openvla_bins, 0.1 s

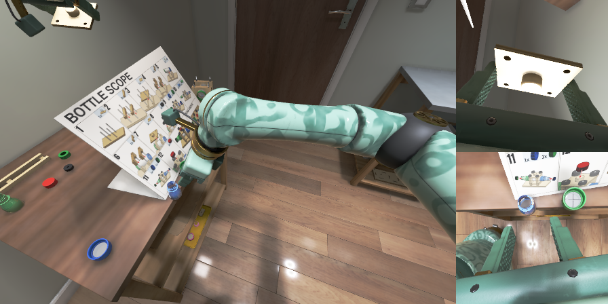R -100 50 422, -48 51 72, 15 -76 63, 47. L -370 -335 412, -5 -25 97, -100 -5 -6, 85. Base. Head 3 48. Camera 1220, 0 -67 -74

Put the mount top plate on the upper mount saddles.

128 128 128 127 128 128 108 128 128 128 128 128 128 174 128 128 128 128 128
